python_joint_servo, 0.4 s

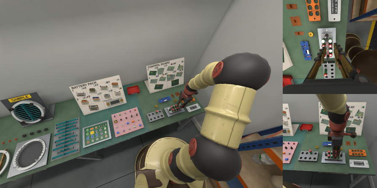R joints 23 6 39 104 0 30 -129, 454 -175 127, 0 0 -100, -96 -28 0, 30. Torso joints 262. Base. Camera 46 187 941, 56 -3 -83, -5 -100 0
arm.servo_j([0.393, 0.106, 0.688, 1.822, -0.003, 0.521, -2.244])
arm.gripper.move(0.030)
torso.move(0.262)
base.move(0.000, 0.000, 0.000)

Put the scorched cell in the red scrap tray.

arm.servo_j([0.393, 0.119, 0.699, 1.822, 0.004, 0.501, -2.249])
